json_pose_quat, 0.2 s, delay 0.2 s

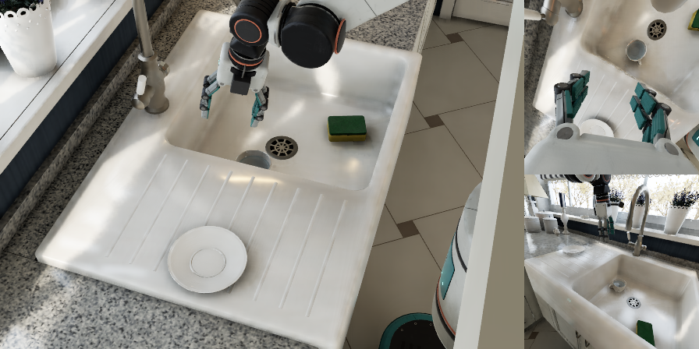R 619 -40 1033, 25 -8 -97, -94 -28 -22, 84. Camera 240 846 1948, 22 -62 -76, -95 -33 -1
{"arm": {"position": [0.619, -0.040, 1.033], "rotation": [0.045, -0.790, 0.600, -0.122], "gripper": 0.084}}

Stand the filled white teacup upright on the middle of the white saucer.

{"arm": {"position": [0.546, -0.072, 0.988], "rotation": [0.030, -0.870, 0.486, -0.076], "gripper": 0.098}}
